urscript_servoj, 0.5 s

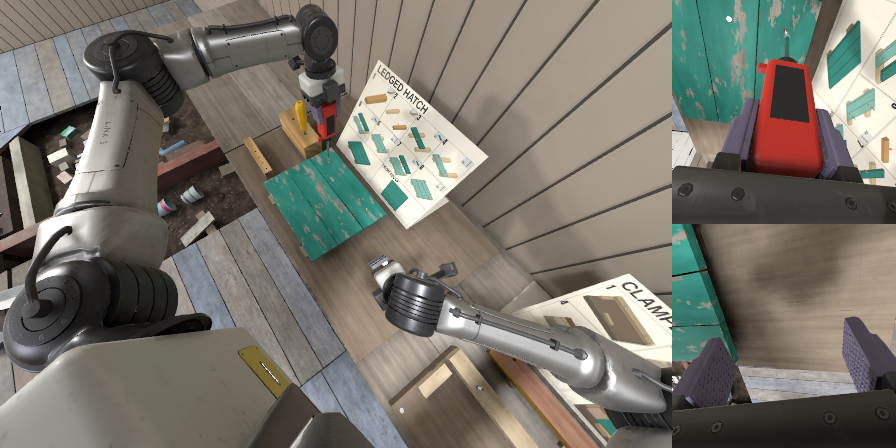R joints 79 23 -98 134 56 -83 -51, 337 -5 192, 25 19 -95, -24 -94 -25, 94. L joints 92 58 -93 86 99 -86 102, 561 385 273, -3 -14 -99, 96 -27 0, 42. Torso joints 348. Base. Head 41 68. Camera 203 38 712, 28 25 -93, 66 -75 0
servoj([1.3848, 0.3973, -1.7162, 2.3434, 0.9856, -1.4566, -0.8816]) # right
rq_move(1) # right
servoj([1.6059, 1.0113, -1.6299, 1.5070, 1.7292, -1.5087, 1.7882]) # left
rq_move(142) # left
set_torso([0.348])
set_base([0.000, 0.000, 0.0000])
set_head([0.7186, 1.1834])

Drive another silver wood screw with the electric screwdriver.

servoj([1.6020, 1.0125, -1.6312, 1.5090, 1.7286, -1.5030, 1.7867]) # left
rq_move(171) # left
set_base([0.000, 0.000, -0.0004])
